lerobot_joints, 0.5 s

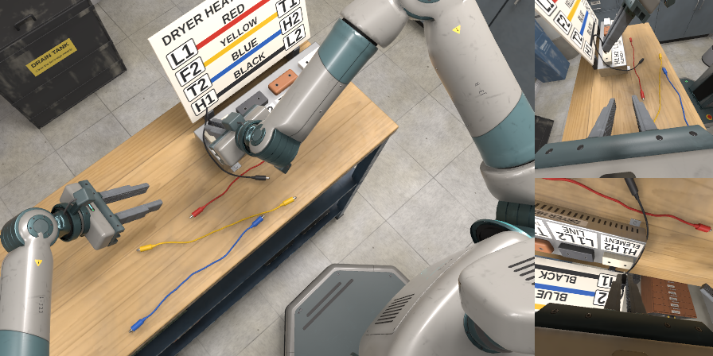R joints 121 9 -123 116 -121 64 -64, 654 17 118, 70 5 -71, -7 100 1, 11. L joints 94 56 -95 91 -47 66 -66, 628 224 107, -3 -71 -71, -100 4 0, 38. Torso joints 630. Base. Camera 248 229 1008, 25 -23 -94, -68 -73 0
{"right_j1.pos": 121.2, "right_j2.pos": 9.0, "right_j3.pos": -122.8, "right_j4.pos": 116.1, "right_j5.pos": -121.1, "right_j6.pos": 63.8, "right_j7.pos": -64.4, "right_grip.pos": 8, "left_j1.pos": 94.2, "left_j2.pos": 55.6, "left_j3.pos": -95.2, "left_j4.pos": 91.4, "left_j5.pos": -47.3, "left_j6.pos": 65.8, "left_j7.pos": -66.3, "left_grip.pos": 30, "t1.pos": 629.9, "forward.pos": 0.0, "left.pos": 0.0, "turn_left.pos": 0.0}

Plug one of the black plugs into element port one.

{"right_j1.pos": 120.6, "right_j2.pos": 9.0, "right_j3.pos": -123.4, "right_j4.pos": 116.4, "right_j5.pos": -122.6, "right_j6.pos": 63.9, "right_j7.pos": -63.8, "right_grip.pos": 0, "left_j1.pos": 94.1, "left_j2.pos": 55.4, "left_j3.pos": -95.2, "left_j4.pos": 91.3, "left_j5.pos": -47.4, "left_j6.pos": 65.5, "left_j7.pos": -66.3, "left_grip.pos": 30, "t1.pos": 629.8, "forward.pos": 0.0, "left.pos": -0.3, "turn_left.pos": 0.0}
